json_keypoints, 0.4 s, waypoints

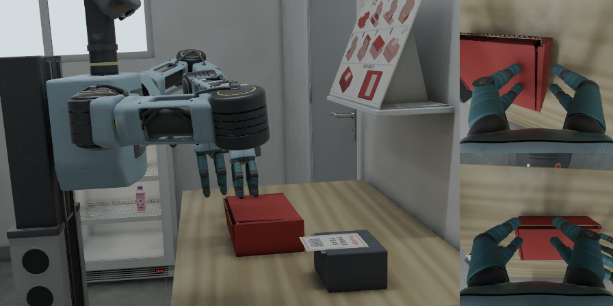R 278 -54 148, 7 1 -100, -5 100 1, 48, tips 18 -32 131, 19 32 132, -19 32 131, -19 -32 131. L 363 117 82, 6 -31 -95, -4 95 -32, 47, tips 18 32 131, 19 -31 131, -19 -31 131, -19 32 131. Base. Camera 263 -1207 433, 5 98 -18, 100 -6 -5
{"right": {"points": [269.3, -55.1, 267.5, 279.7, -87.9, 147.6, 276.5, -20.3, 148.0], "thumb": [18.2, -31.7, 130.8], "index": [18.6, 32.1, 131.6], "middle": [-18.6, 31.6, 130.9], "ring": [-18.6, -31.7, 130.6]}, "left": {"points": [356.3, 154.7, 195.5, 361.6, 148.8, 71.1, 364.2, 85.2, 92.3], "thumb": [18.2, 31.8, 130.8], "index": [18.6, -31.5, 131.4], "middle": [-18.6, -31.4, 130.9], "ring": [-18.6, 31.5, 131.1]}, "base": [0.0, 0.0, 0.000]}

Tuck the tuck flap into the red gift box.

{"right": {"points": [270.1, -55.3, 267.8, 280.0, -88.2, 148.0, 276.7, -20.8, 148.2], "thumb": [18.2, -31.6, 130.9], "index": [18.6, 31.1, 130.7], "middle": [-18.6, 31.2, 130.9], "ring": [-18.6, -31.8, 130.5]}, "left": {"points": [354.6, 154.9, 189.9, 361.5, 150.0, 65.5, 363.8, 85.7, 86.5], "thumb": [18.2, 32.0, 130.9], "index": [18.6, -32.0, 131.0], "middle": [-18.6, -31.2, 131.0], "ring": [-18.6, 31.3, 131.1]}, "base": [-0.1, 0.0, 0.000]}
